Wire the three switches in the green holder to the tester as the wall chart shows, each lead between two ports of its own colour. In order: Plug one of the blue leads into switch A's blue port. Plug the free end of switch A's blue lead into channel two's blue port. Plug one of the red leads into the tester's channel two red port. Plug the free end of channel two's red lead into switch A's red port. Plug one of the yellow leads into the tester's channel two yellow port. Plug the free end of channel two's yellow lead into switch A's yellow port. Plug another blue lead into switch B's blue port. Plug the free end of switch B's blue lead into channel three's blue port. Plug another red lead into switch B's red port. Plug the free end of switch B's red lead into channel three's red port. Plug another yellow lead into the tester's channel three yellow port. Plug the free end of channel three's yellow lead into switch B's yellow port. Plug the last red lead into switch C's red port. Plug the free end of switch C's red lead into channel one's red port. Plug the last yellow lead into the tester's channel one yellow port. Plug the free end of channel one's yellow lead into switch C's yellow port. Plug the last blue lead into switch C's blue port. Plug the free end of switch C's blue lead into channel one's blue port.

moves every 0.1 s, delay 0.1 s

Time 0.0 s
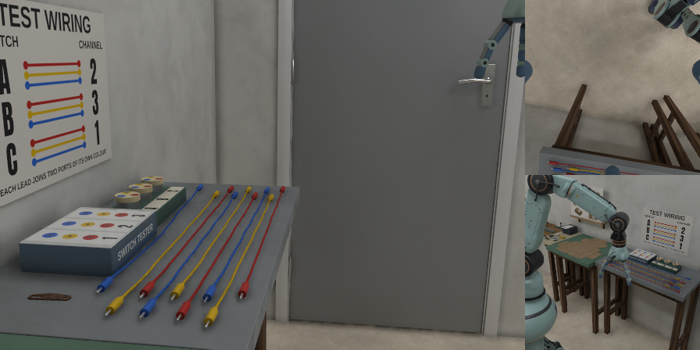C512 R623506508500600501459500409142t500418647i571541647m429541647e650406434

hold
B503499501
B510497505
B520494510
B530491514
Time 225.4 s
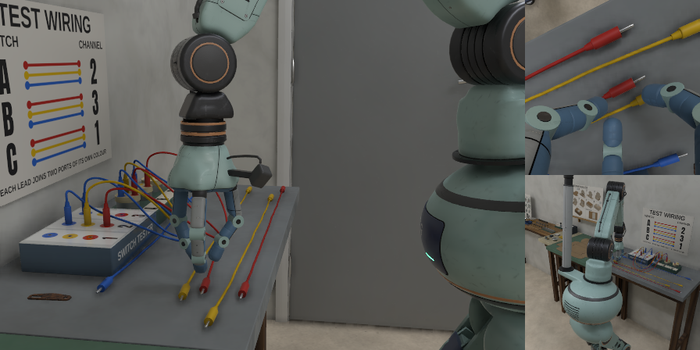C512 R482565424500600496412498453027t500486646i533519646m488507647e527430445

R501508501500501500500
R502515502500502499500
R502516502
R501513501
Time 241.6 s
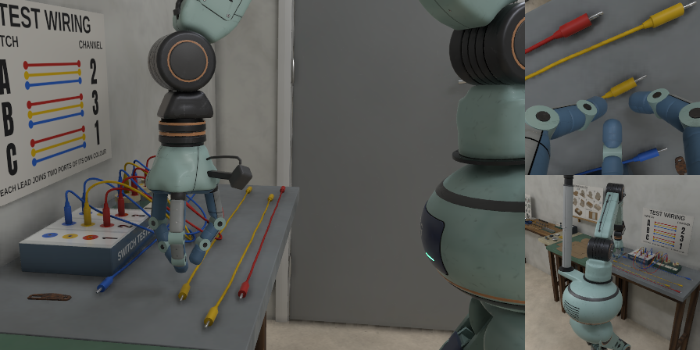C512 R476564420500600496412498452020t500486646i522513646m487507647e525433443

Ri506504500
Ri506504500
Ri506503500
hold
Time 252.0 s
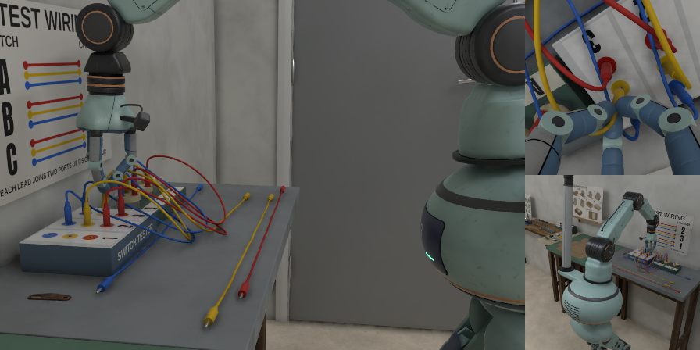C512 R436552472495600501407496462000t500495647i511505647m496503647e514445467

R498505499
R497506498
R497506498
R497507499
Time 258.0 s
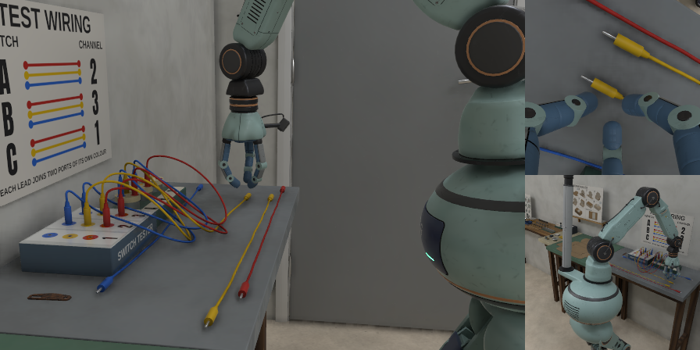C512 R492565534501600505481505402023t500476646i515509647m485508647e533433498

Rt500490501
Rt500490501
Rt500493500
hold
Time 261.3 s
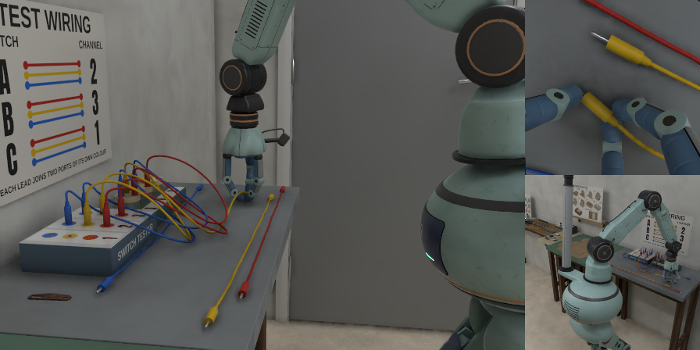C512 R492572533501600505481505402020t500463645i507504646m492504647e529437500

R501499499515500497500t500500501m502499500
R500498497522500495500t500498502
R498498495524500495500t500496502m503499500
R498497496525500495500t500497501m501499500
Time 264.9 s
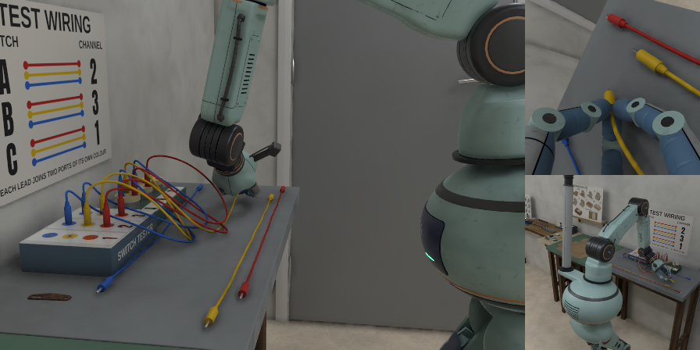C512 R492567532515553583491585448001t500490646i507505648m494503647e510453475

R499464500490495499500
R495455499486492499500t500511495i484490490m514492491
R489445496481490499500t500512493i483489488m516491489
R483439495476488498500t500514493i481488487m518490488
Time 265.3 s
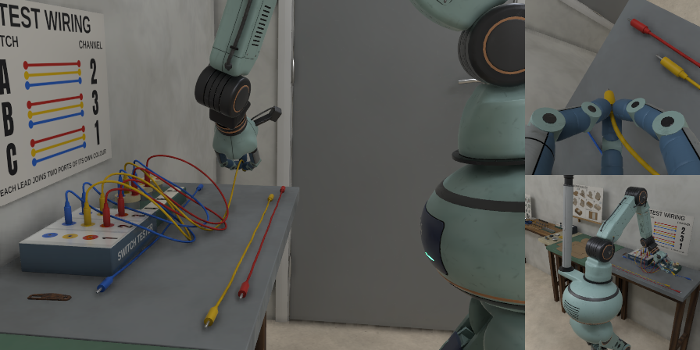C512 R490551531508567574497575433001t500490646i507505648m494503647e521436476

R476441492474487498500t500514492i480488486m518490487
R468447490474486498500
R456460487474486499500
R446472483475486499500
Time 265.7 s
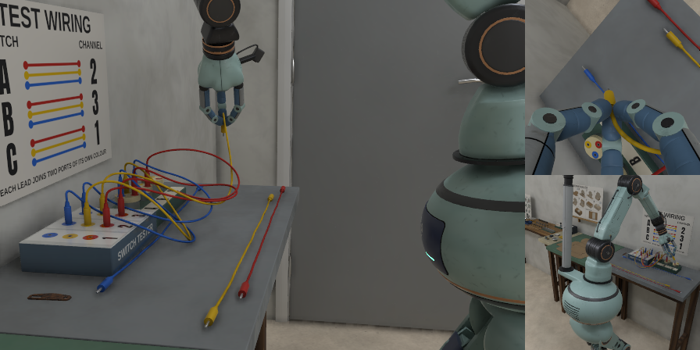C512 R478528527499589546514546412000t500490646i505506647m494503646e542418476

R440487481477487499500
R439500481479489499500
R442516482482491499500i486487488m515494490
R446528483485492500500
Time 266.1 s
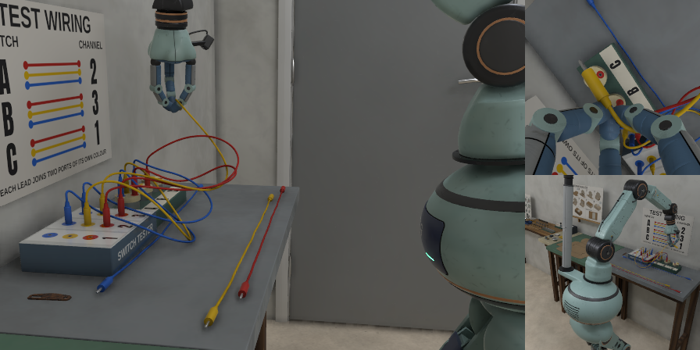C512 R453524518495599515531516406000t500492645i501506646m496499644e534425481

R463537488489495500500
R481540492494497500500t500513493
R494534496
R499525497499500501500
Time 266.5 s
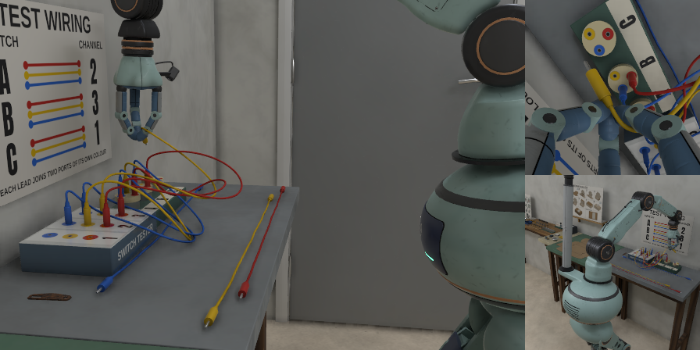C512 R440539513495600502537504407000t500490646i501506646m495499645e519442485

R500514498499500501500
hold
hold
hold
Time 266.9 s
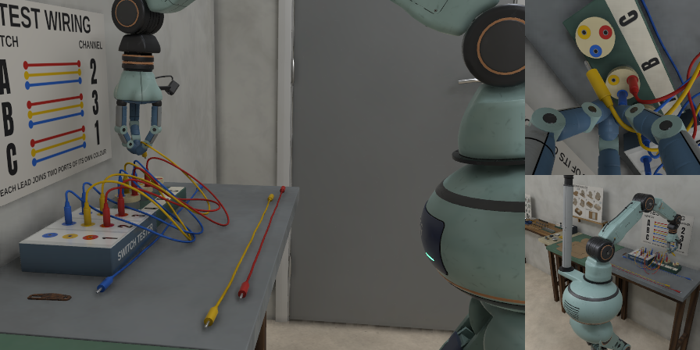C512 R440543513494600501537503407000t500490646i501506646m495499645e518444486

hold
R509504504
R517508507
R513508506
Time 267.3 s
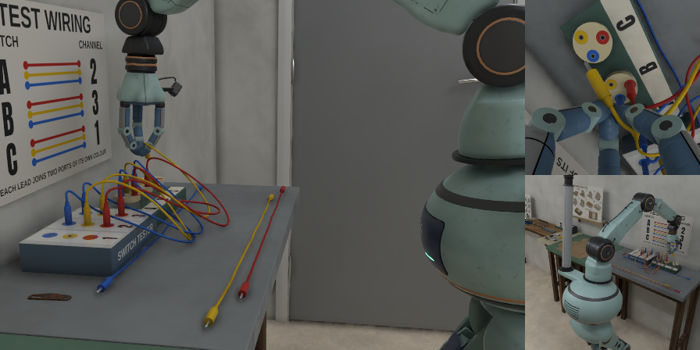C512 R442545514494600501537503407000t500490646i501506646m495499645e518444486

R505507502
hold
hold
hold
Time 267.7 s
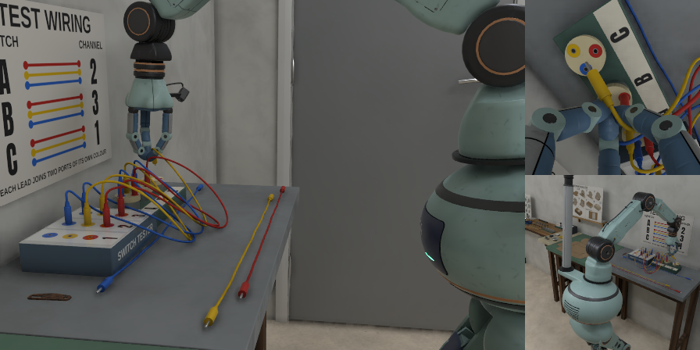C512 R444547515494600501537503407000t500490646i501506646m495499645e519442487

R501502501
R501504501
R500504500
R499503499
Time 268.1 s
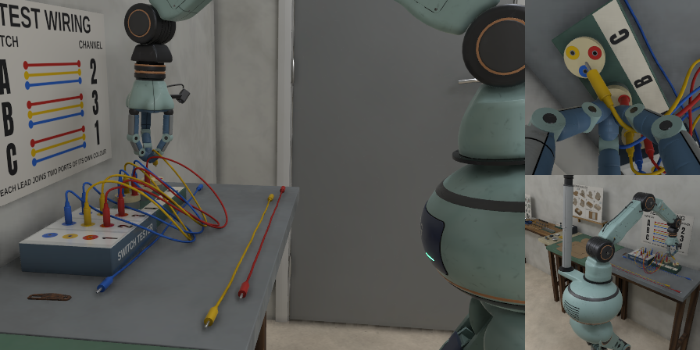C512 R445548515494600501537503407000t500490646i501506646m495499645e519443487

R498502499
R498502499
R497502499
R495502499
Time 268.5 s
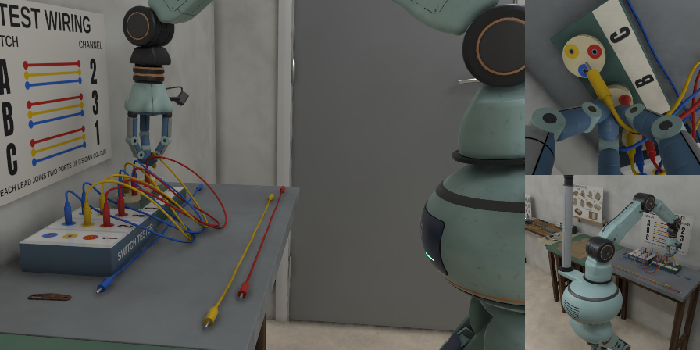C512 R444549515494600501537503407000t500490646i501506646m495499645e518444487

R494502498
R493502496
R493504496
R495506498
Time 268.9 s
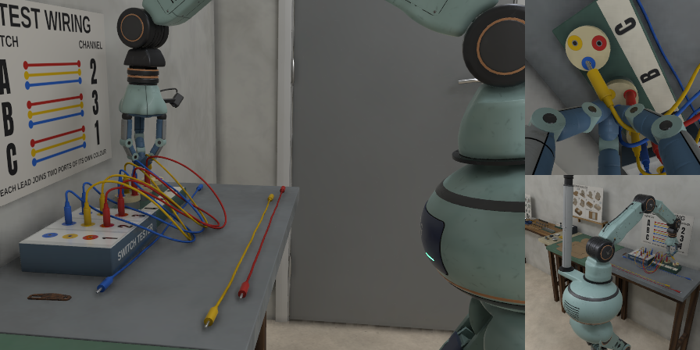C512 R441550513494600501537503407000t500490646i501506646m495499645e517446487

R497508499
R499509500
R500507500
hold
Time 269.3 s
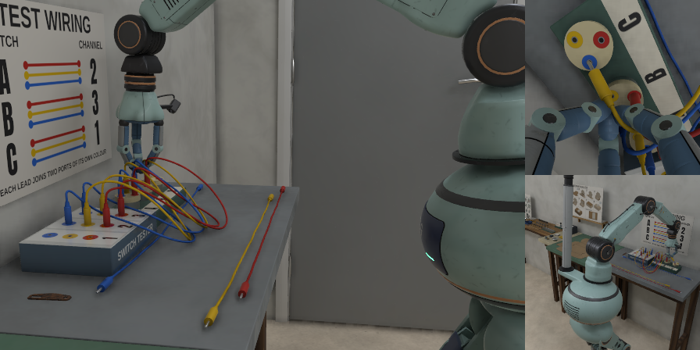C512 R440553513494600501537503407000t500490646i501506646m495499645e515448487

R500501499
hold
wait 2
R500492499
R502484500
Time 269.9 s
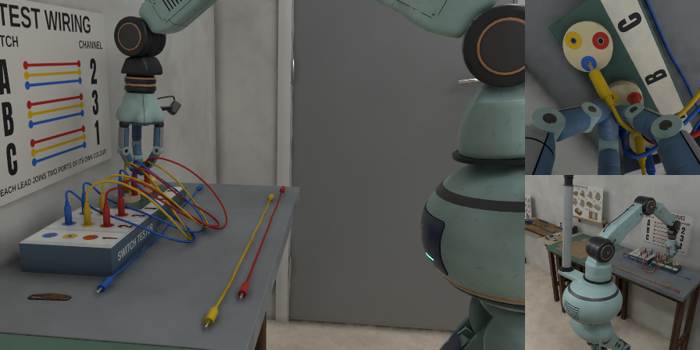C512 R440554513494600501537503407000t500490646i502506646m495499645e515449487

R506477503500501500500
R512474507
R521474513500503499500
R529478518500504499500
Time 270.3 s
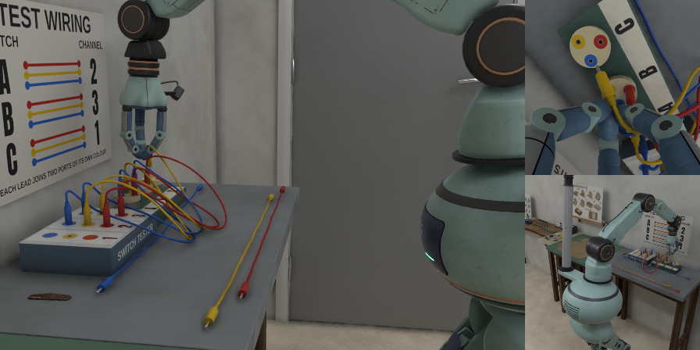C512 R443545514494600501537503407000t500490646i501506646m495499645e519442487

R534487523500506499500
R537497526499507498500
R538507525499508498500
R537513524500509498500
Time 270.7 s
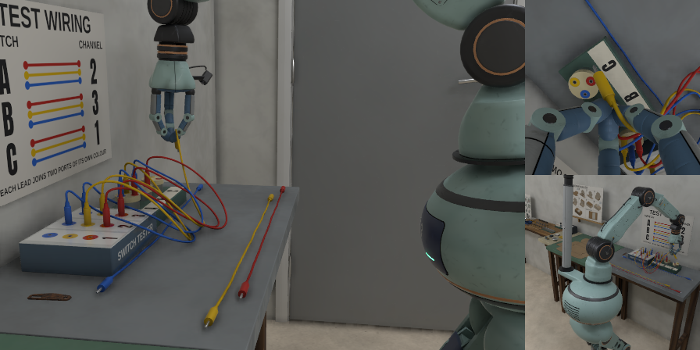C512 R457539524495600501529502404000t500490646i501506646m495499645e528434490

R533519521500509498500
R528525517500509498500
R521533513500508498500
R513538509500506498500
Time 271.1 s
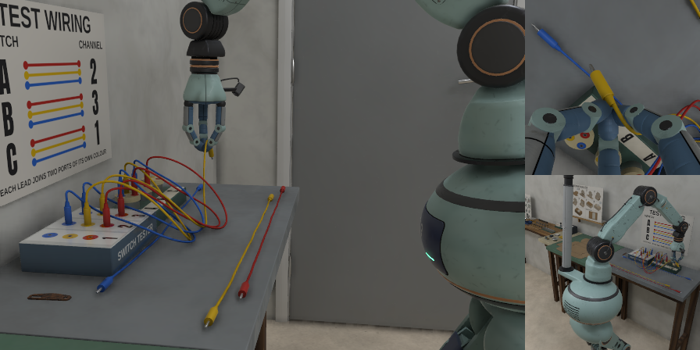C512 R472547533498600501515501401000t500490646i501506646m495499645e531432495

R507539506500504499500
R504533504500502499500
R502525502500501500500t500510495i491489492m512498494
R501517501t500508496i493490494m510498495
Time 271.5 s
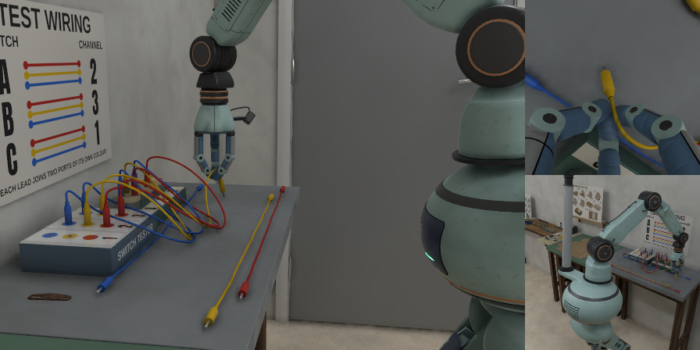C512 R476563536500600500509500400000t500490646i501506646m495499645e527440500

R501508501t500510495i491489492m512497493
Rt500511494i489488491m514496492
R500500500t500513493i487487489m516495491
Rt500514492i485486487m517494489
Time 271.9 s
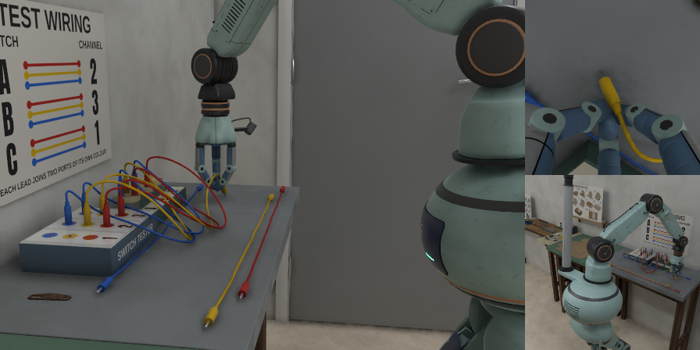C512 R476567536500600500509500400000t500490646i502506646m495499645e526442501

hold
Ri485487488
R499498502t500508495i491491492m511498493
R497494506t500486501i513504501m489510502
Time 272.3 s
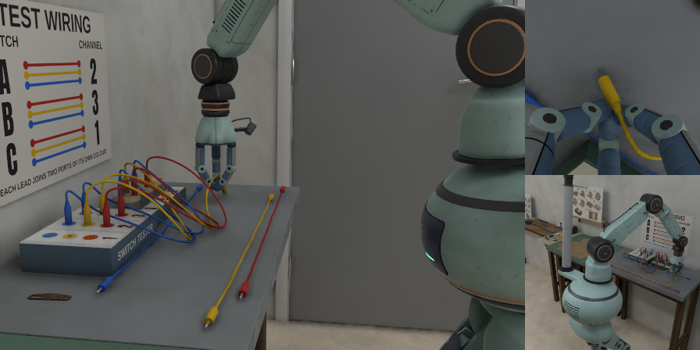C512 R476567536500600501509501400000t500490646i502506646m495499645e526442501

R497492509t500470502i532515502m470521503
R497491509t500465502i537518502m465524503
R496492507t500472500i534517500m468520500
R497494503t500483498
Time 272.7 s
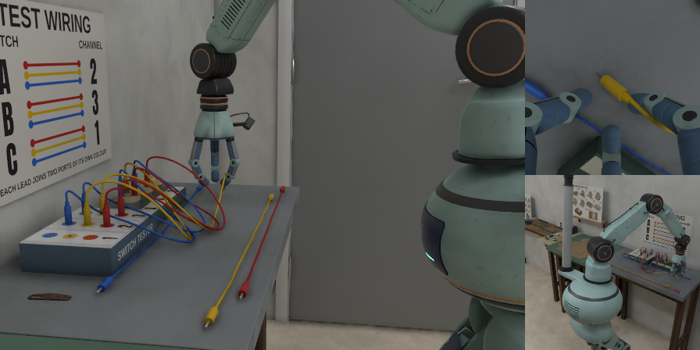C512 R475564539500600500509501400048t500465648i525517648m473515648e526442502

R501493500m491506499
R505490498
R507489497
R508490497
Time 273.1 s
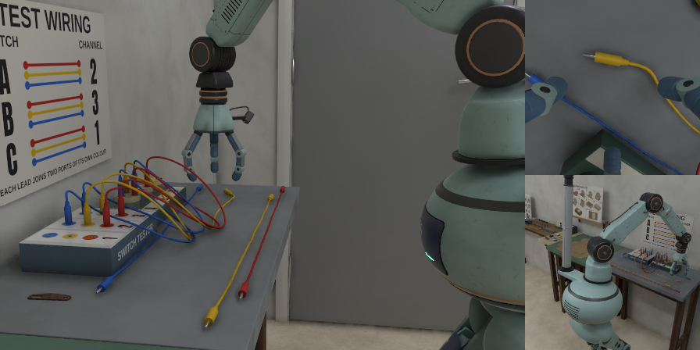C512 R475561540500600501509501400088t500448646i545526647m455526647e528440501

R506493498
R502497499
hold
hold
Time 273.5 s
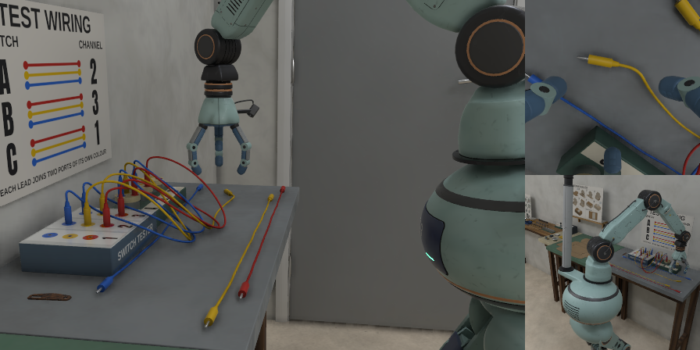C512 R478558539499600501509501400089t500448646i545527647m455526647e530437500

R500499500
R503493501501495500500
R506489503501489500500
R510496505502483500500
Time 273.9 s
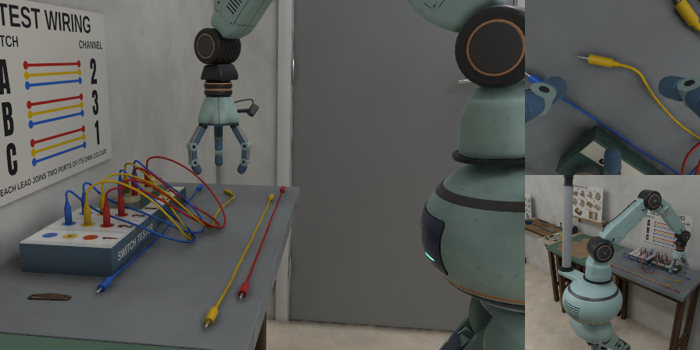C512 R478557539500600501511501401089t500448646i545527647m455526647e530436500

R513507506503480500500
R511514505502483500500
R507516503501489501500
R503511502501495501500
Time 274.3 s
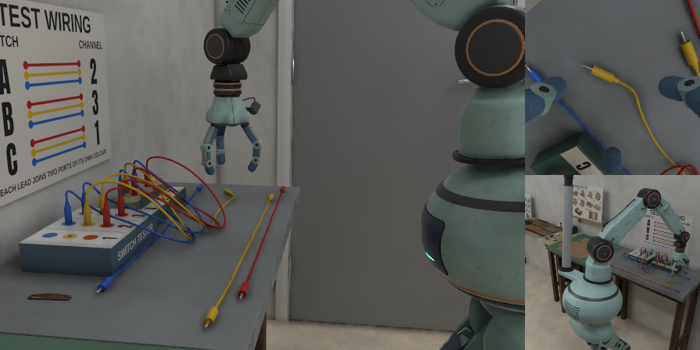C512 R482558541499600504536504407089t500448646i545527647m455526647e532435500

hold
hold
hold
Rt500511500i492495500m508495500
Ri497498502m503498502
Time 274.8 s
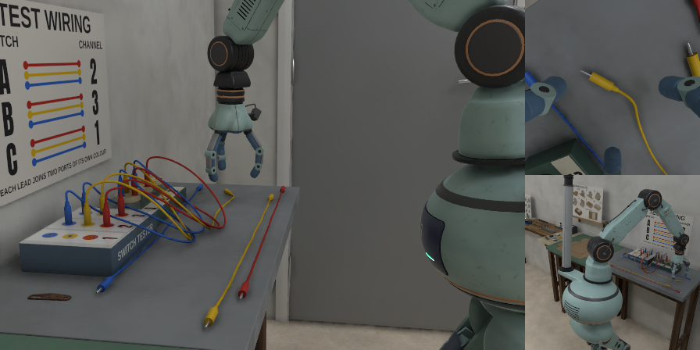C512 R483561542498600505540505409089t500448646i545527647m455526647e531436501

Ri497498502m503498502
Ri497498502m504498502
hold
Ri495497501m505497501
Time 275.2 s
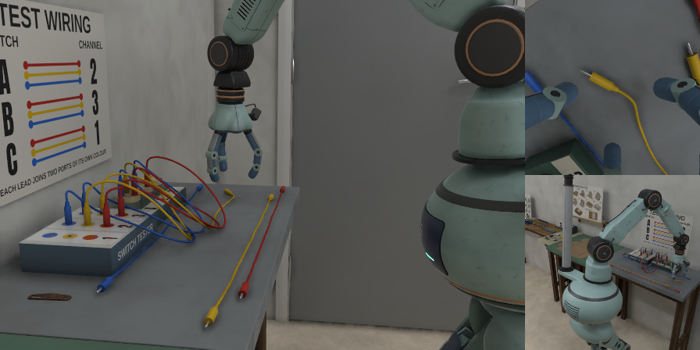C512 R483561542498600505540505409075t500458646i541524648m459524649e531436501

Ri495497501m505497501
Ri495497501m506497501
Ri494497500m506496500
Ri494496500m507496500
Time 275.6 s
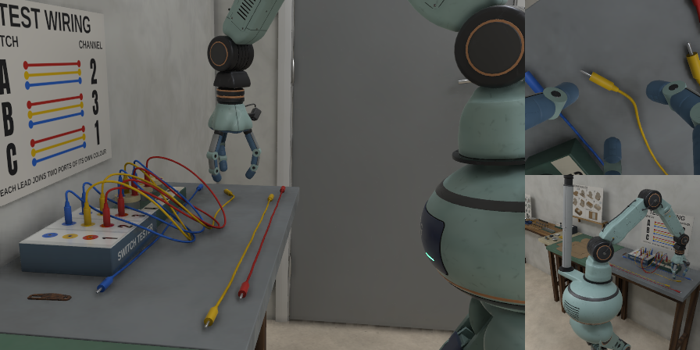C512 R483561542498600505540505409066t500459646i536521650m465520650e531436501

Ri494496500m507496500
Ri494496500m507496499
R500502500i494496499m507496499
R501511501500499500500i493496499m507496499
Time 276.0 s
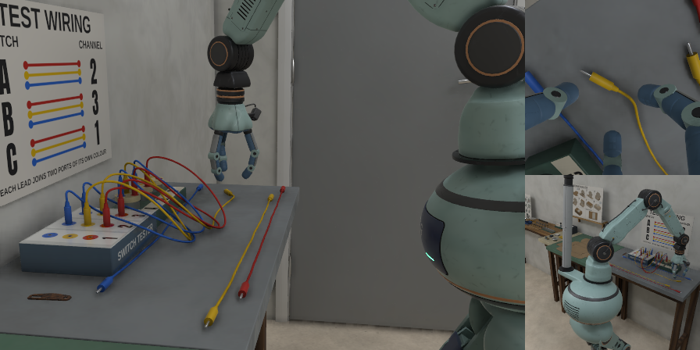C512 R483561542498600505540505409054t500459646i529516650m473516650e531436501

R502519502i493496499m506496499
R502521502500499500500i494497499m506496499
R502517501i494497499m506496498
R501514500i494497499m507497498
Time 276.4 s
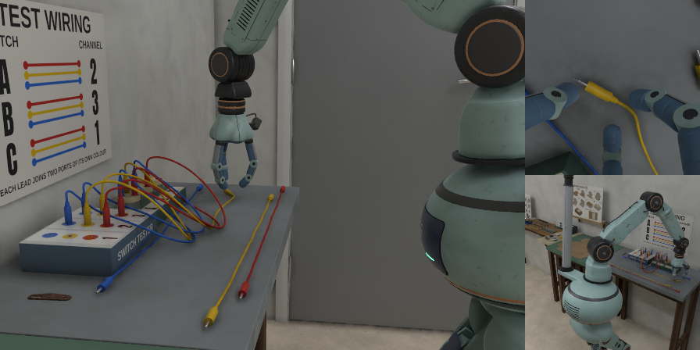C512 R484567542498600504541505409043t500459646i521512649m480511649e529439503

R500510500i494497499m506497498
R499507500i494497499m504498499
R499505499i495497499
hold
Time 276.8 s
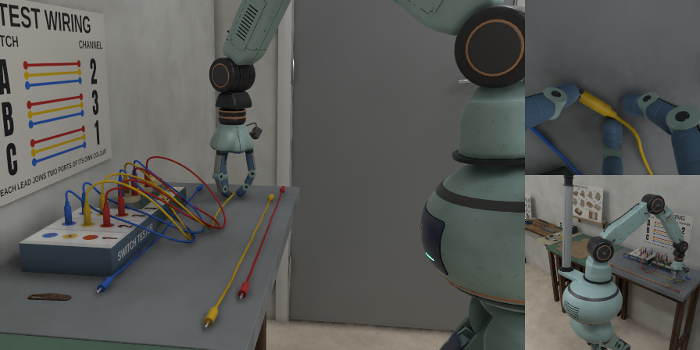C512 R484572542498600504542505409033t500459646i515509647m487508647e528442504

Rt500500501i496497499
Ri496498499
Rt500501501i496498499
R500501500i499500500
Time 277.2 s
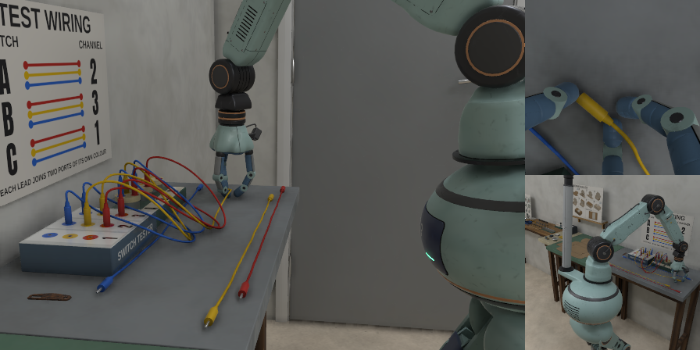C512 R484572542498600505542505409029t500458647i510506646m488507646e527443504

Rt500502499i496498500m504497500
Ri498499501m503497500
Rt500501498m503497500
Rm503497500
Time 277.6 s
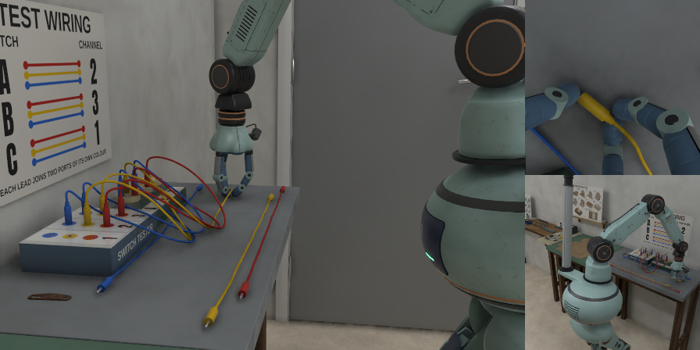C512 R484572542497600505541505409024t500460646i507504646m490506647e527443504

Rt500499499m503497500
Rt500499500m504497500
Rt500499501m504498500
Rm504498500
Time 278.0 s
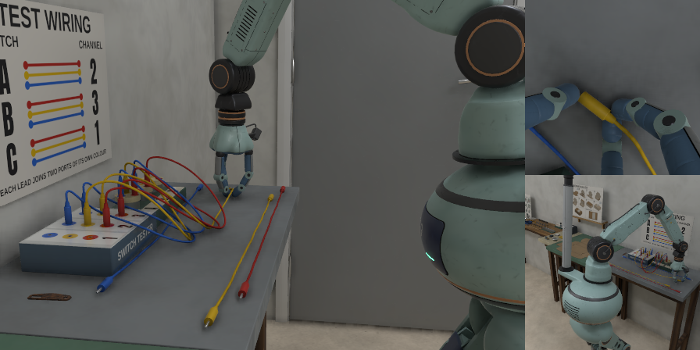C512 R484572542497600505542505409022t500459645i507504647m493504647e527443504

Ri499501500m503499499
Rm502500499
Rm499503500
Rm497504500
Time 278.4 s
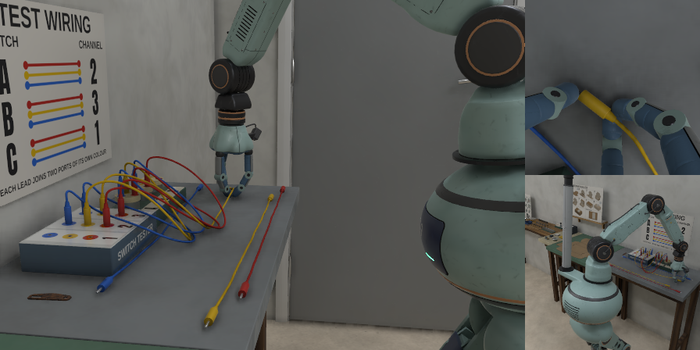C512 R484572542497600504542505409021t500459646i507504647m495503647e528443504

Rt500501501
R501501500505500499500t500502501i501500500m495503500
R501500499514500500500i502499500m497500500
R500500497520499501500t500502500m499498500
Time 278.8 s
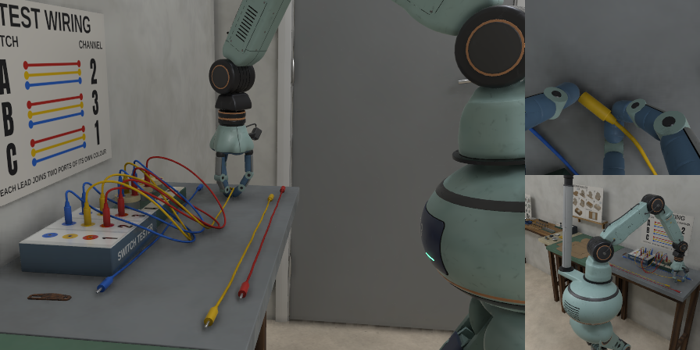C512 R484572543498600507542508409022t500459647i506505646m492506646e527442503

R500499497519499502500t500499500m501496501
R500499498517499503500i500501500m504494500
R500501501496500499500t500498500i499501500m505494500
R499501501m503499500
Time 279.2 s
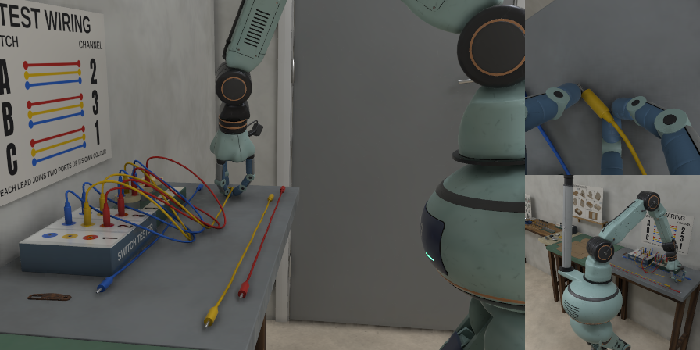C512 R484572542495594534542532415022t500460647i508503647m492503647e526439496

Ri499500500m501502500
Rm499504500
Ri498500500m498505500
Ri497500500m498503500
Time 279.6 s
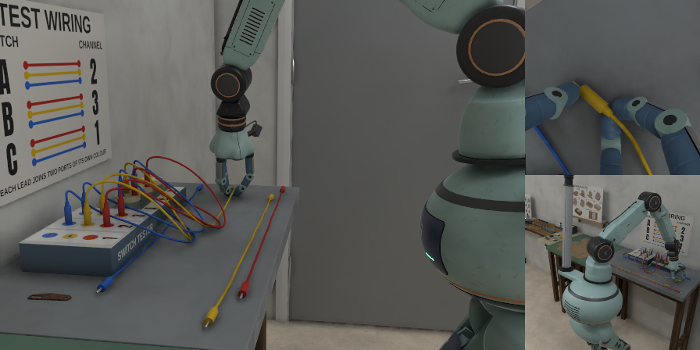C512 R484572542497597525542523412021t500459647i508504647m494502647e526440498

R500500500504500501500i496500499m499502500
R500499499511500503500i495500498
R500498498515499504500i497500498
R500498497515498504500i500500499m501500500
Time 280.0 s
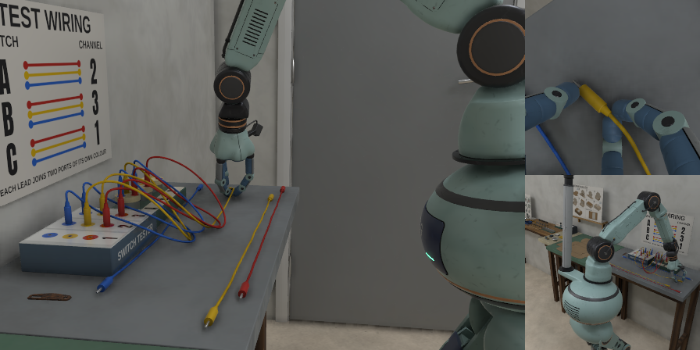C512 R484572543496595532542531414022t500459647i506504647m492504647e526439496

R500499498515499505500i501500500
R500499499515499506500
R499499499515498507500
R499499499515498507500
